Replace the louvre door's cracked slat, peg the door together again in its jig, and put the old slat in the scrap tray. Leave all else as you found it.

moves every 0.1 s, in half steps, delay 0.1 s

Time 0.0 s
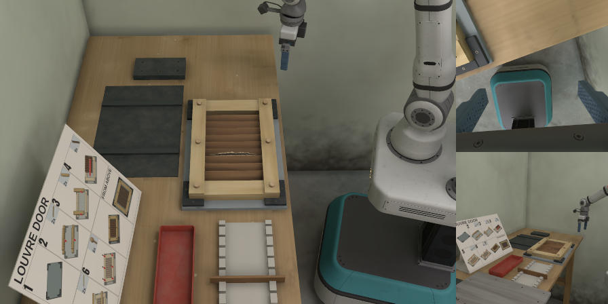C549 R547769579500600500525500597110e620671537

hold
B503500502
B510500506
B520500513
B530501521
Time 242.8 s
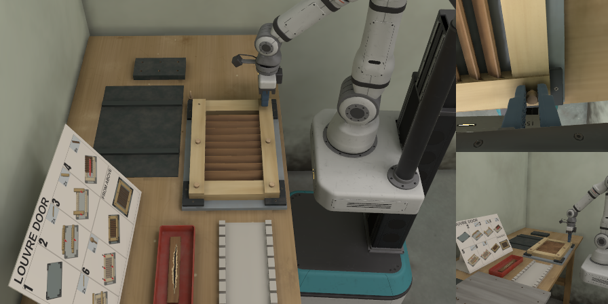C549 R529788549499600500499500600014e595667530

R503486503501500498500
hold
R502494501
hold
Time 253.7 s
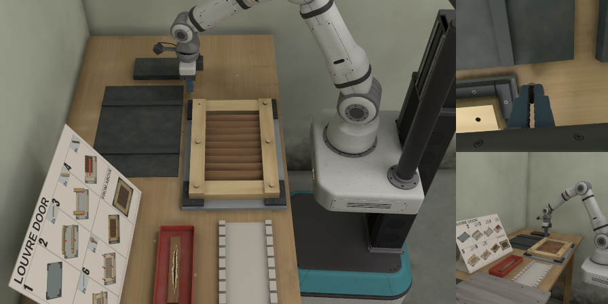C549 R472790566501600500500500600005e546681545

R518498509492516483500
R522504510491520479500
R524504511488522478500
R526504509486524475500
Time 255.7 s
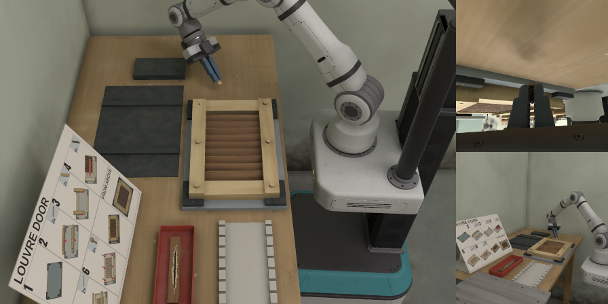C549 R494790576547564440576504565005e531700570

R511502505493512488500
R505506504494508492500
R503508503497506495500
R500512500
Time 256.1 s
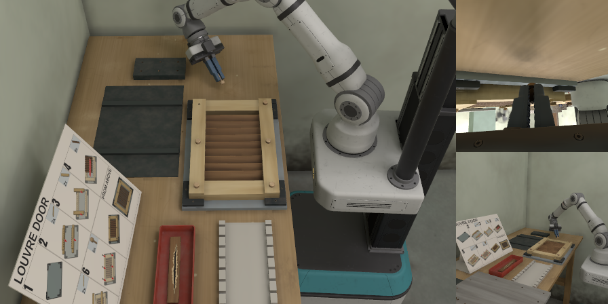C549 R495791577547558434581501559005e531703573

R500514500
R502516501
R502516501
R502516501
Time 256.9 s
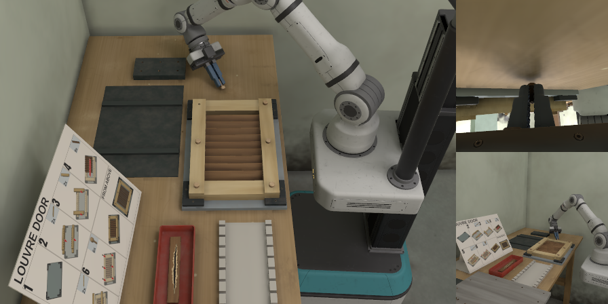C549 R496796577547558434581500558005e529706575

R498502499
R498504501
R500504500
hold
hold
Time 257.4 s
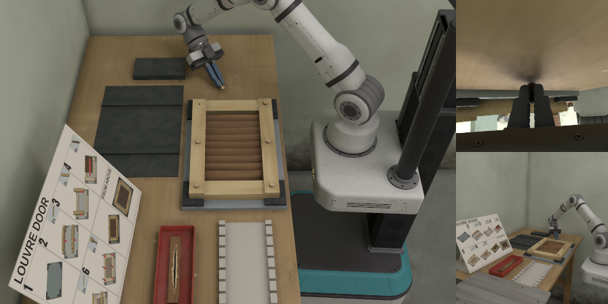C549 R495797577547558434581500558005e529706575

hold
R499500502500500500514
hold
R500500500
hold
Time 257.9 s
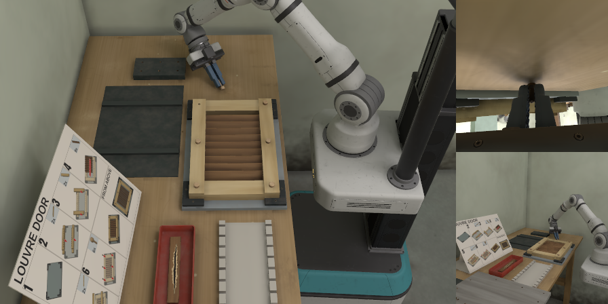C549 R496797578547558434581500558011e529706575

hold
hold
hold
hold
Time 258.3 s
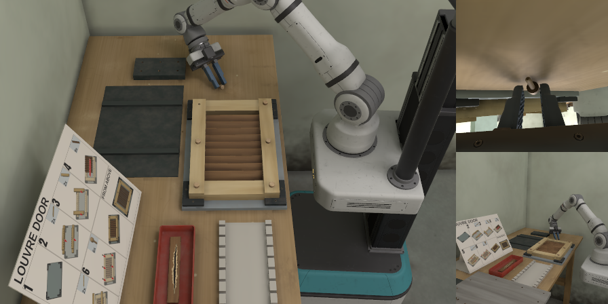C549 R496797577547558434581500558019e529706575

hold
R500500500500500500508
hold
hold
hold
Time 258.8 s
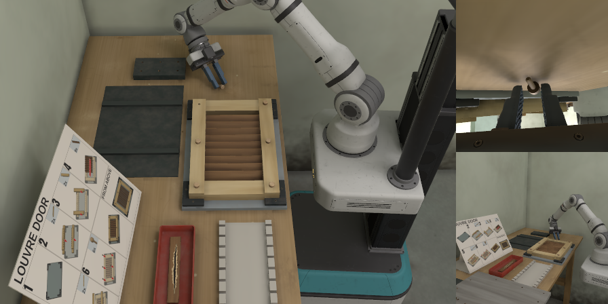C549 R496797577547558434581500558026e529706575

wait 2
R500496500
R500488500502500501500
R500484500505500504500
R502482499507498506500
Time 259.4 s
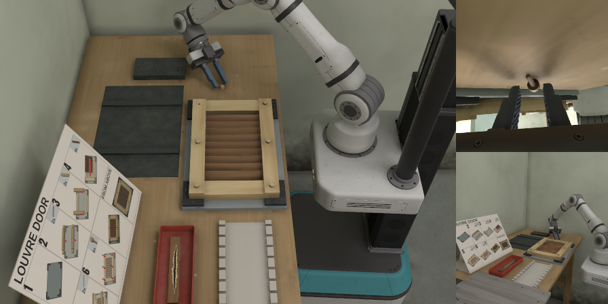C549 R495796577547559434581500558027e529706575

R502486499508498508500
R500492500510498509500
R500498500514498510500
R499498502517498513500
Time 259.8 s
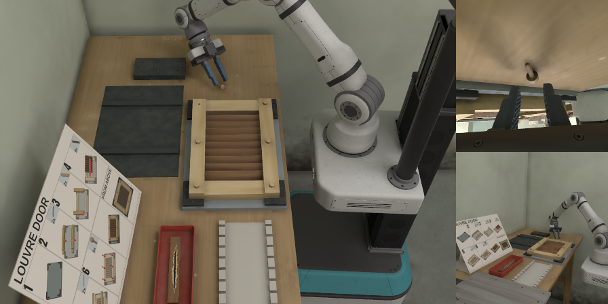C549 R496794577544565439581501559027e532701572

R500498500520498516500
R499496502524498519500
R500496500525496522500
R500494500525496522500
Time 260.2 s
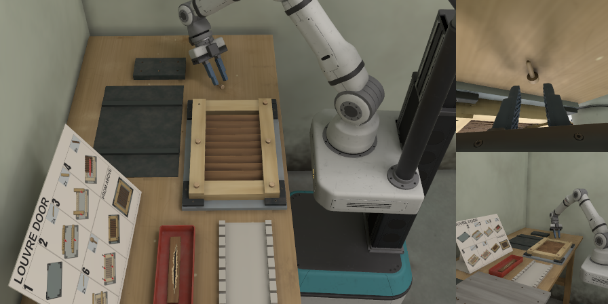C549 R496793577537578450580501560027e537694568

R500496500527496522500
R499500502527498522500
R501500502527498522500
R501500502527496522500
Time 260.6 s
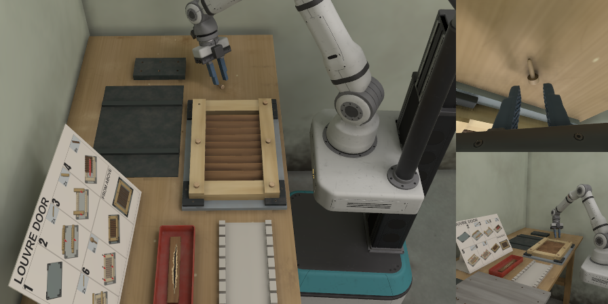C549 R496793578525591466578502563027e544686560

R499500502527496522500
R500502500527496522500
R499502502527498522500
R500502500527496522500
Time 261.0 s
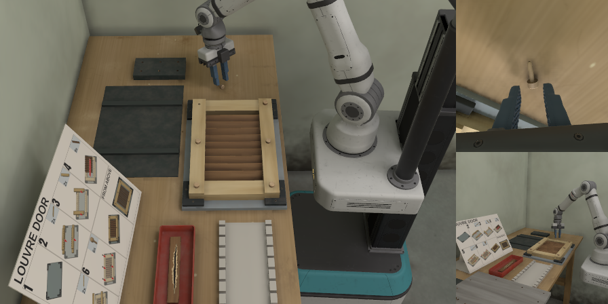C549 R496793578511598484576502565027e553679554

R500502500525496522500
R501504502526496520500
R501506502526498520500
R500506500526498520500
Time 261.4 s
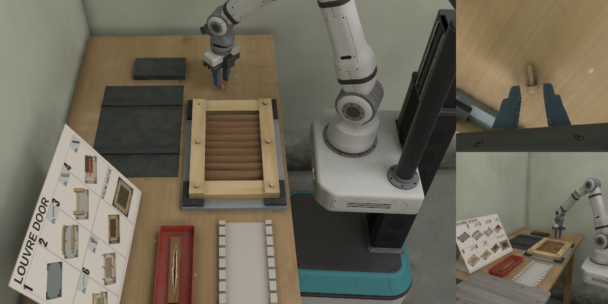C549 R496794578496600502574501567027e560675547

R498504499522498519500
R498502499518498516500
R499502502515498513500
R499502502514498510500
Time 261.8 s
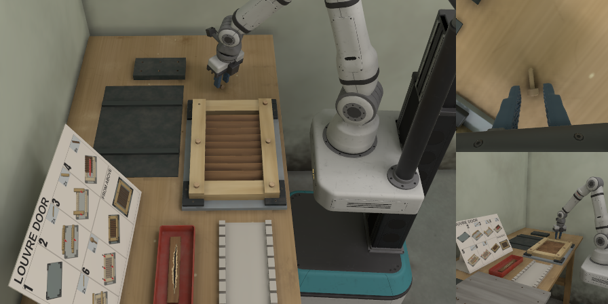C549 R495795578484597517573500568027e565672543

R500502500510498509500
R500500500507498506500
R502500501503500503500
hold
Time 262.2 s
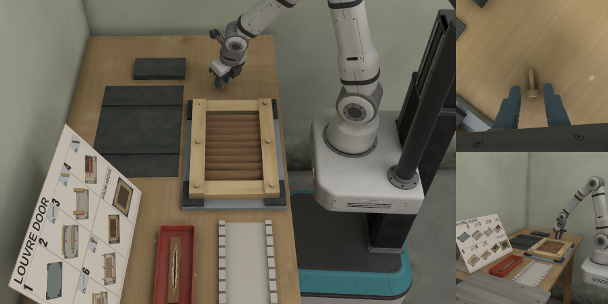C549 R496795578479595522572500569027e567672542

hold
hold
R500504500
R499510502
R499512502
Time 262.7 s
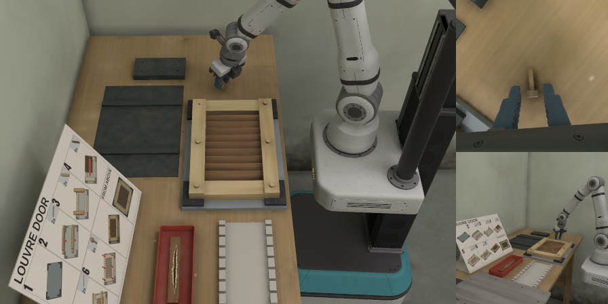C549 R496796578479595523572500569027e567672542

R499512502
R500510500
R500508500
R500506500
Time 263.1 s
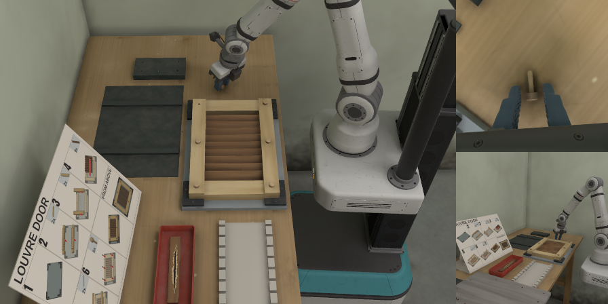C549 R495798579479595523572500569027e565672543

R500506500
hold
R500502500
hold
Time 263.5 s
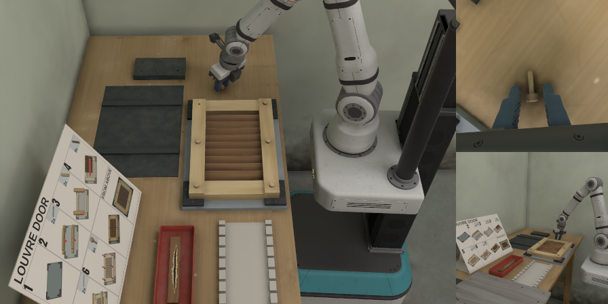C549 R495799579479595523572500569027e564673543

hold
R500500500500500500497
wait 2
R500500500500500500497
hold
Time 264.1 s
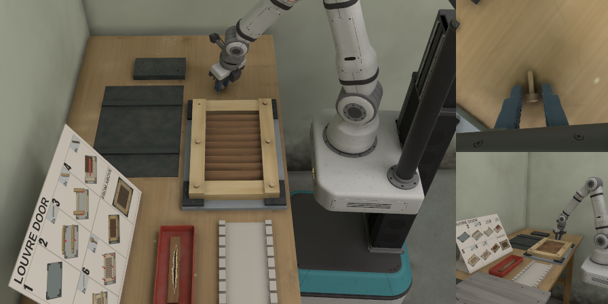C549 R495799579479595523572500569024e564673543

R500500500500500500497
hold
R500500500500500500497
hold
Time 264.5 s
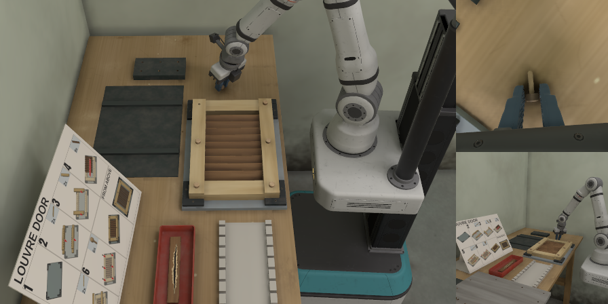C549 R495799579479595523572500569018e564673543

R500500500500500500497
hold
hold
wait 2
R500494500
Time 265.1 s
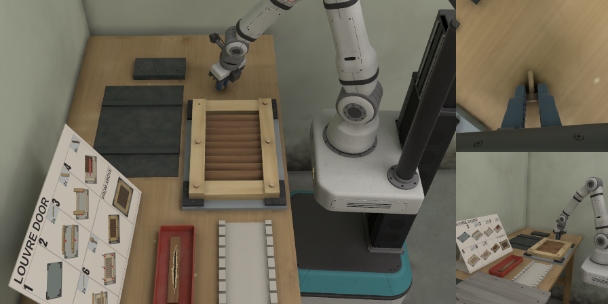C549 R495799579479595523572500569014e564673543

R500488500
R499484502
R499486502
R500490500
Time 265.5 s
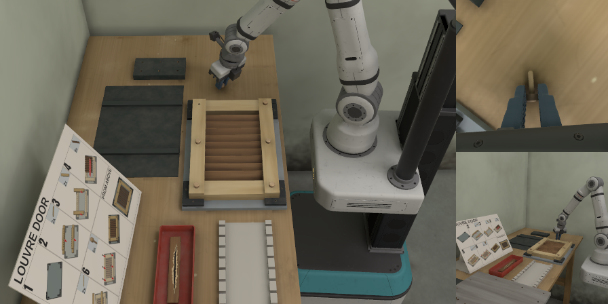C549 R495797579479595523572500569014e565672542

hold
hold
hold
R500500500498500499500
R498498499497500497500
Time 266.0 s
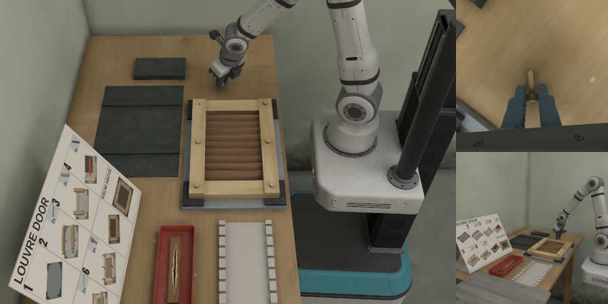C549 R495796579479595523572500569014e566672542

R497494497493502496500
R497492495491502493500
R498492491488504492500
R495490488484504489500
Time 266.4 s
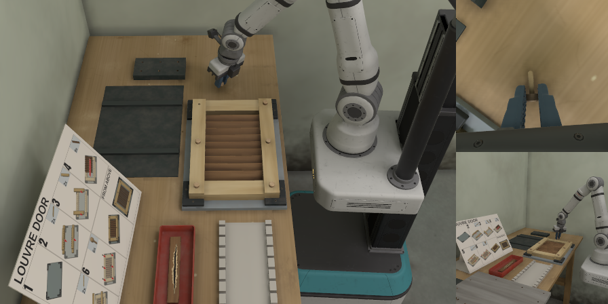C549 R495796578482596519573500568014e565672542

R493486488480506488500
R492482485477506485500
R490480483475506485500
R488478482474506482500
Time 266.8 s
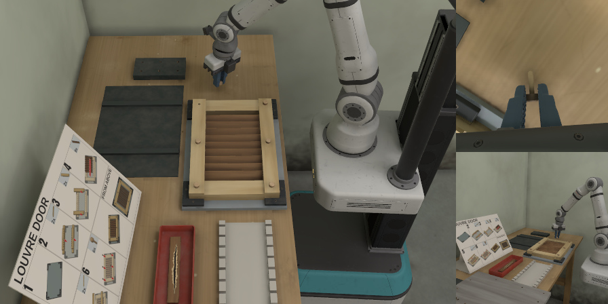C549 R494793576490599507576503565014e563673544

R488476482472506482500
R488478482470506481500
R487480480472508482500
R488482478472508482500
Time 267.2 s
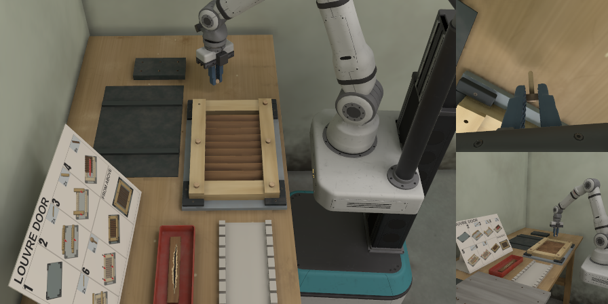C549 R491788572502599488579505561014e558675547

R488484478472508482500
R488486478471506484500
R488486478471506484500
R488484478472508482500
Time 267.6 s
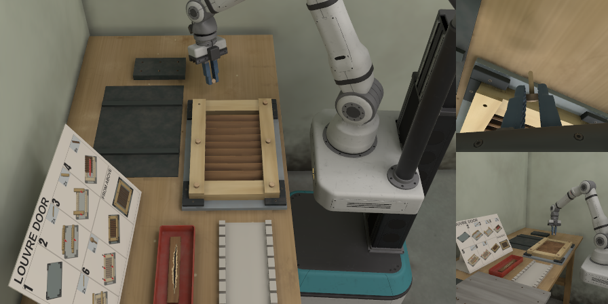C549 R489785568513594469583507556014e551679552

R487484480472508482500
R485486479472508482500
R486486477472506482500
R486486475472506482500
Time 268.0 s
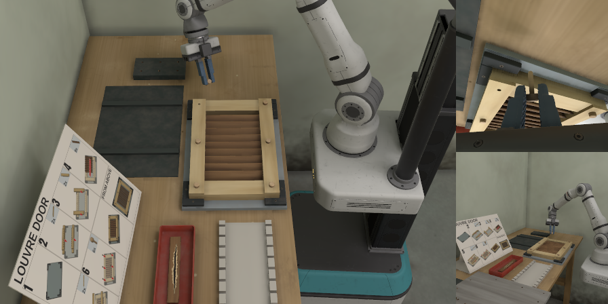C549 R486782563522584451586506550014e544685556

R487490471472508482500
R486494467470508481500
R487494463471508484500
R487492463473506484500
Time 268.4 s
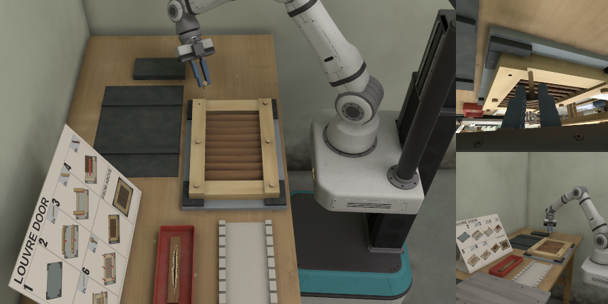C549 R483780558530569434589504545014e537691560

R488492468475506485500
R485496471479506486500
R488498476482506489500
R493496479486504492500
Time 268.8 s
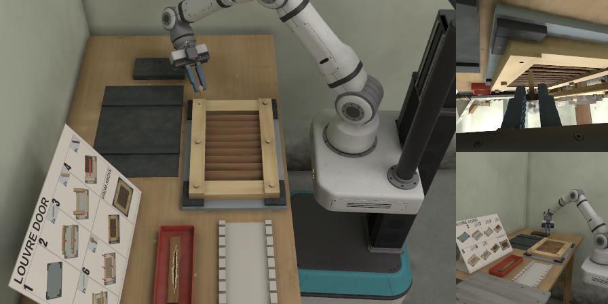C549 R480778551533554423591502540014e531696562

R496500486489502495500
R496508491491502495500
R499512496
R500510500
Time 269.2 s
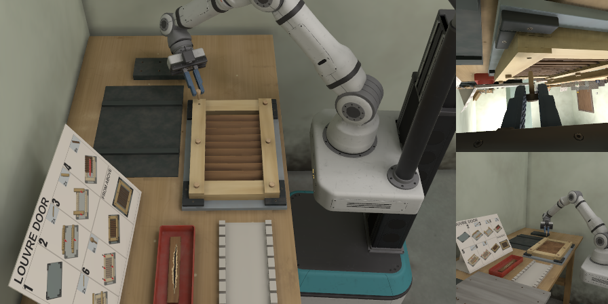C549 R479779548534546418592500538014e528699563

R500506500
hold
hold
hold
